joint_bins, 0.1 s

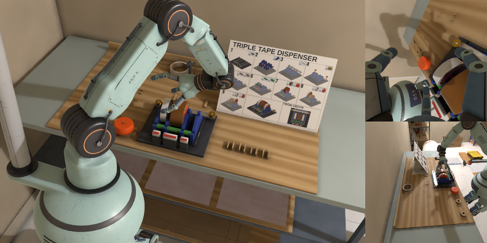R joints 35 36 105 46 83 23, 376 -74 173, -3 85 -53, 2 -53 -85, 128, tips 0 -72 146, 62 36 147, -63 36 147. Torso joints 280. Base. Camera -612 -445 1035, 69 21 -69, 32 -95 3

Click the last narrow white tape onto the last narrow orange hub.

127 122 128 125 129 129 230 128 128 128 128 128 128 128 128 128 128 128 128 128
